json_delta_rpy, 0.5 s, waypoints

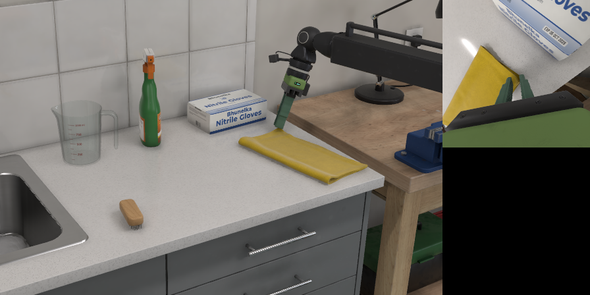R 849 -343 943, 25 28 -93, 27 -94 -21, 19. Camera 572 1633 1777, 20 -89 -42, -97 -23 2

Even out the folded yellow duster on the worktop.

{"arm": {"position": {"x": 3.6, "y": -20.7, "z": 8.0}, "rotation": {"roll": 0.7, "pitch": -6.1, "yaw": -0.8}}}
